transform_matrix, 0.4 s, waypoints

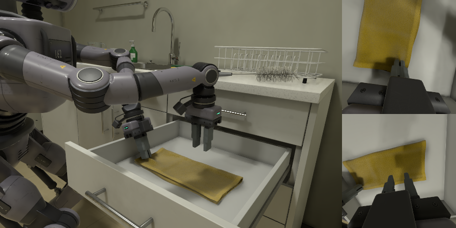R 609 -262 738, 7 6 -100, 68 -74 0, 28. L 446 -158 656, 30 -30 -91, -70 -72 0, 3. Camera 431 -877 998, 13 96 -26, 99 -12 5
right matrix: 0.734 0.676 0.067 0.609 0.673 -0.737 0.064 -0.262 0.093 -0.002 -0.996 0.738; gripper: 0.028
left matrix: 0.650 -0.698 0.299 0.446 -0.632 -0.716 -0.297 -0.158 0.422 0.004 -0.907 0.656; gripper: 0.003

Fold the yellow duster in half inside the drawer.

right matrix: 0.734 0.676 0.068 0.609 0.673 -0.737 0.064 -0.262 0.093 -0.002 -0.996 0.738
left matrix: 0.651 -0.698 0.299 0.475 -0.631 -0.716 -0.297 -0.147 0.421 0.005 -0.907 0.701; gripper: 0.000
